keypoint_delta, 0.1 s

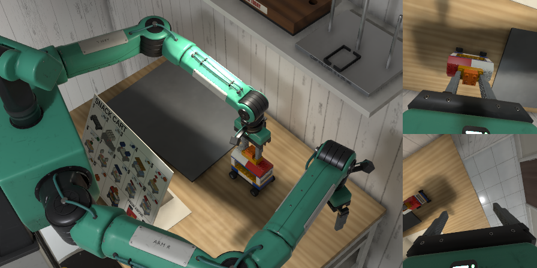R 237 1260 763, 0 100 0, 43 0 -90, 110. L 68 1421 1077, 0 100 0, -68 0 73, 44. Base. Camera 1580, -5 78 63, 100 6 0

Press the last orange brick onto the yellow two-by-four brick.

R500499500 L500500499498499505504500498 B500500500
